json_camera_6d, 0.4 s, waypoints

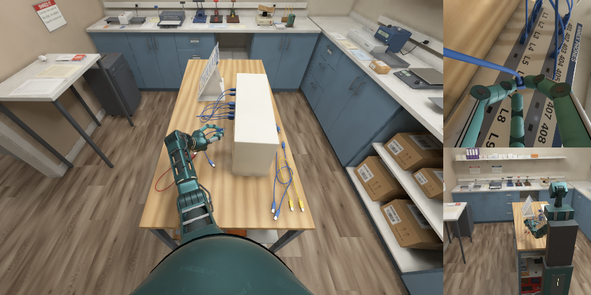R -17 -73 833, 74 -40 54, 20 -64 -75, 15, tips 0 -8 153, 16 9 154, -17 10 153. Base. Head 0 50. Camera 685, 0 -64 -77
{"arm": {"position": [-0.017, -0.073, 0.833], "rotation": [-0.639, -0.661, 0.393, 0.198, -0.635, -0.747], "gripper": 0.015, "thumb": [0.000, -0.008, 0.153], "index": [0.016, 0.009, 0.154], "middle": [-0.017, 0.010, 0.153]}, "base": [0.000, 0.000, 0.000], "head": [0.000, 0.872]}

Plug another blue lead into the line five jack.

{"arm": {"position": [-0.008, -0.079, 0.829], "rotation": [-0.599, -0.784, 0.163, 0.290, -0.403, -0.868], "gripper": 0.000, "thumb": [0.000, 0.001, 0.149], "index": [0.002, 0.001, 0.148], "middle": [-0.017, 0.010, 0.153]}, "base": [0.000, 0.000, 0.000], "head": [0.001, 0.872]}
